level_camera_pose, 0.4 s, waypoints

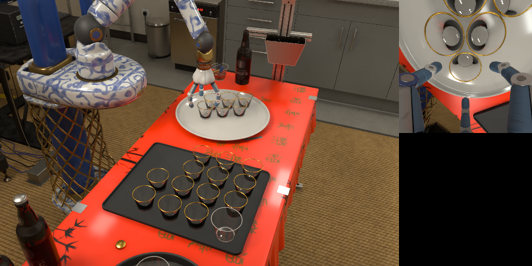R 22 771 1308, 0 100 0, 13 0 -99, 101, tips 0 -58 146, 51 29 147, -51 29 147. Base. Camera 865, 1 58 81, 100 -1 0
R506693577500600500513500401101t500500500i500500500m500500500 B500500500

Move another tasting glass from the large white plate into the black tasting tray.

R506697577500600500513500401083t500509500i490494500m509495500
